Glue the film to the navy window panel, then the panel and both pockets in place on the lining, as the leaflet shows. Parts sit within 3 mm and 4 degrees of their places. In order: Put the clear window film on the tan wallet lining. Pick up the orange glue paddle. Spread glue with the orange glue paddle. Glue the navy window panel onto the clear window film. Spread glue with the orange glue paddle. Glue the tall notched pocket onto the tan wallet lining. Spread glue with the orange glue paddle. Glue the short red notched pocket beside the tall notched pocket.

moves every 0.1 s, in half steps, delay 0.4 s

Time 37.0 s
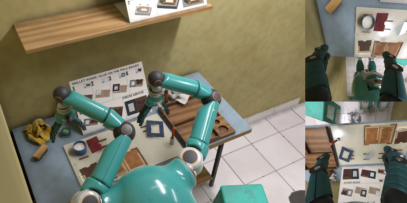C543 R513810558500600500411500454126t500425646i512574647m488574647e578787567 L417814533500600500589500546126t500575645i512426647m488426647e481787511

hold
B500498500
B501493500
B502486501
B502479501
B502474501
B503470501
B503468501
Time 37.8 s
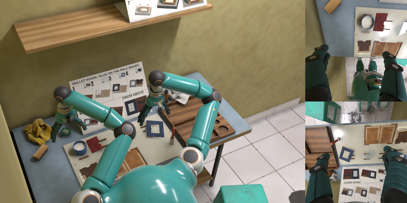C543 R514810559500600500411500454126t500425646i512574647m488574647e579787568 L418814534500600500589500546126t500575645i512426647m488426647e482787512

B503467501
B503467501
B504469501
B503473501
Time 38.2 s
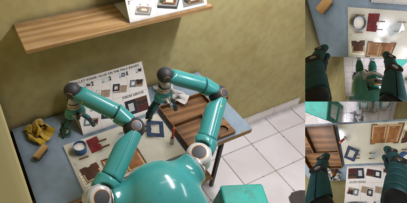C543 R524810565500600500411500454126t500425646i512574647m488574647e588787574 L428814540500600500589500546126t500575645i512426647m488426647e491787518

B502478501
B502484501
B501491500
hold
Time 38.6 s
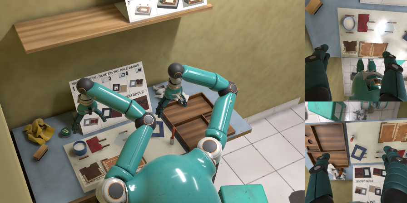C543 R536810573500600500412500453126t500425646i512574647m488574647e600787582 L440814548500600500588500547126t500575645i512426647m488426647e503787526

hold
B500500500
L500498502
L501494506504500499500
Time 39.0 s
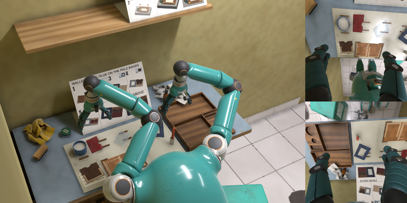C543 R541810577500600500412500453126t500425646i512574647m488574647e606787587 L445814551500600500588500547126t500575645i512426647m488426647e509787530

L495486511512502500500
L490478517518504502500
L489468526524506501500e488490502
L486454532531506502500e484488502
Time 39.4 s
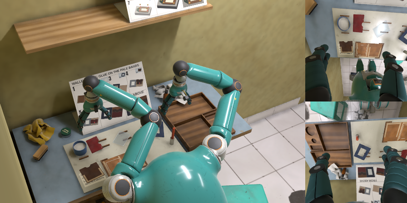C543 R541810577500600500412500453126t500425646i512574647m488574647e606787587 L444814551500600500588500547126t500575645i512426647m488426647e509787530

L482442535537508503500e484482500
L481428537543510507500e484478498
L479414537547510508500e481474496
L478400533552512509500e477470495
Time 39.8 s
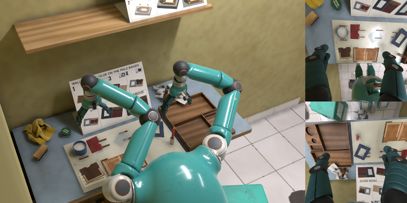C543 R541810577500600500412500453126t500425646i512574647m488574647e606787587 L442808556499599516590494543126t500575645i512426647m488426647e508784530

L477382527556514515500e477468493
L478368519559516519500e475466491
L481354509561516522500e472464489
L481344494564514526500e468466490
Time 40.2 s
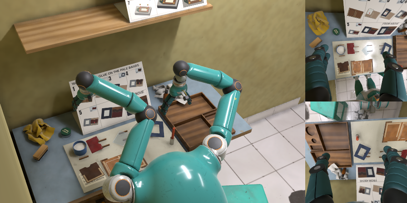C543 R541810577500600500412500453126t500425646i512574647m488574647e606787587 L438793564497590543593487535126t500575645i512426647m488426647e503780530

L480344482559510535500e463478497
L479360475548502542500e459496507
L485380476536496544500e457508514
L497394480530494547500e458514516
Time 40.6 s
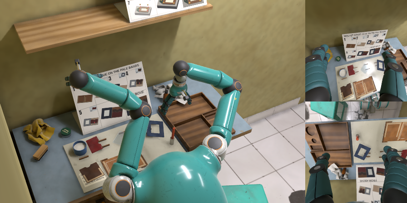C543 R541810577500600500412500453126t500425646i512574647m488574647e606787587 L433759569493558581598491516126t500575645i512426647m488426647e498772528

L512406484525496549500e458520518
L527416490519498550500e458522516
L540428499515500551500e457520514
L549442508510502549500e459522513
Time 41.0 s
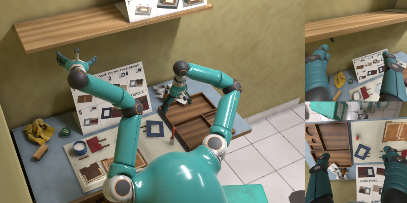C543 R541810577500600500412500453126t500425646i512574647m488574647e606787587 L429729564480525595597518516126t500575645i512426647m488426647e488769528

L559458517504502548500e461524513
L562474524500504546500e463524511
L562486530497506543500e465522509
L561498534495508539500e469522508
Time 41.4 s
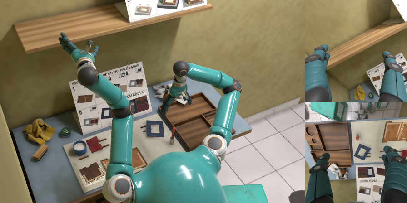C543 R541810577500600500412500453126t500425646i512574647m488574647e606787587 L436711562474504596584551521126t500575645i512426647m488426647e479773531

L557510537492508535500e473522508
L551518538490508532500e474520505
L543520535489506528500e476516503
L536522530491506521500e480514503
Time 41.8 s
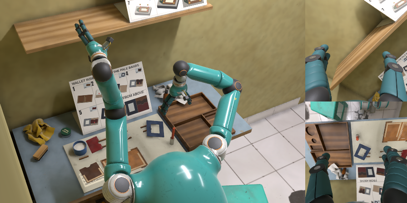C543 R541810577500600500412500453126t500425646i512574647m488574647e606787587 L448705567475498597565573519126t500575645i512426647m488426647e471778533

L529522524492506517500e484510502
L523518521494504513500e488510502
L516512514495502509500e492506501
L507508507
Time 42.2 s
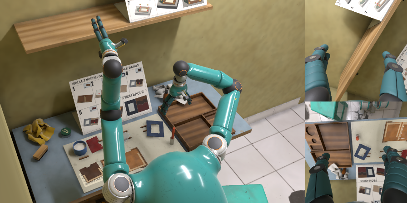C543 R541810577500600500412500453126t500425646i512574647m488574647e606787587 L461709576481500598544589509126t500575645i512426647m488426647e465782534

hold
L500502502500502500500
hold
hold
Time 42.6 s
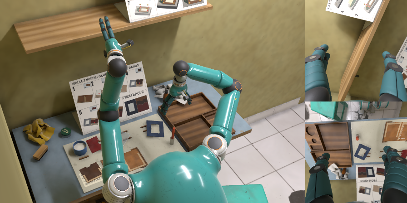C543 R541810577500600500412500453126t500425646i512574647m488574647e606787587 L465713580483503598536593504126t500575645i512426647m488426647e463784534

hold
L504500499498500502500
L515504504497502508500e496498499
L528508511496506515500e488502498
L538518515493510521500e481500496
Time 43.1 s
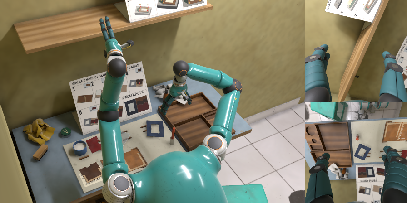C543 R541810577500600500412500453126t500425646i512574647m488574647e606787587 L465713581483503599536593503126t500575645i512426647m488426647e463784535

L549528520489512526500e479502497
L556540525484514530500e477500495
L561558532478518535500e475504495
L561578536473520538500e469508494
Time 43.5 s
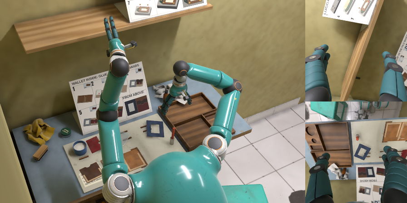C543 R541810577500600500412500453126t500425646i512574647m488574647e606787587 L468714582485504599531595501126t500575645i512426647m488426647e462784534

L555598539469520538500e465508492
L548620540461520539500e460506489
L535638536454520536500e458508487
L520654530450518533500e460506487
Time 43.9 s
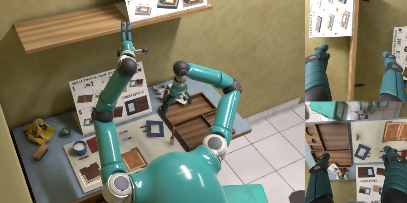C543 R541810577500600500412500453126t500425646i512574647m488574647e606787587 L482725588495516599504599484126t500575645i512426647m488426647e457785533

L505668522443518528500e460510487
L487672508440516522500e458512485
L473670495440512518500e460514485
L463664481439508514500e461510483
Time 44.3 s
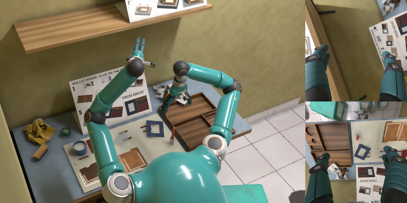C543 R541810577500600500412500453126t500425646i512574647m488574647e606787587 L492754597499545589473586457126t500575645i512426647m488426647e449786531

L460650469439504508500e463508481
L457634461442502501500e467506482
L456618457447498499500e470510484
L458600455453496498500e472510484
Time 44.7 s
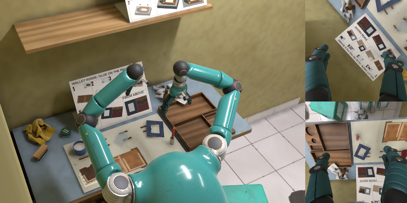C543 R541810577500600500412500453126t500425646i512574647m488574647e606787587 L489788597498575566457559431126t500575645i512426647m488426647e439789528

L464580456459496495500e478506487
L471562461467496494500e480510488
L478544471475496495500e487504492
L487528479484498498500
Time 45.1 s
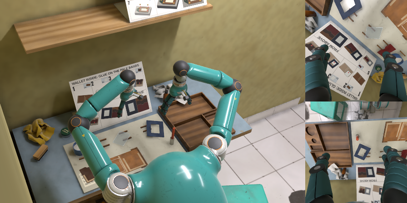C543 R541810577500600500412500453126t500425646i512574647m488574647e606787587 L480819589496596529455524414126t500575645i512426647m488426647e432791524

L494514489492498499500
L498506496
hold
hold
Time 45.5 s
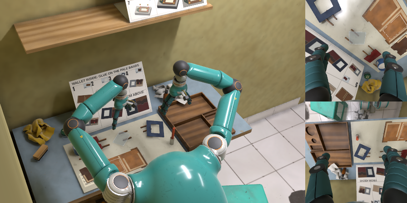C543 R541810577500600500412500453126t500425646i512574647m488574647e606787587 L473834579500600502458502409126t500575645i512426647m488426647e428792521

R500510500t500502500i500498500m500498500 L500510500t500497500i500503500m500503500
R500524498t500511500i500489500m500489500e514504496 L502524500502500498500t500489500i500511500m500511500
R499540496t500512500i500488500m500488500e519500491 L502540500503500496500t500488500i500512500m500512500
R499552494t500511499i500489499m500489499 L500552500505500493500t500489500i500511500m500511500
R499568494t500508499i500490499m500490499 L500568500507500489500t500492500i500511500m500511500e474538485
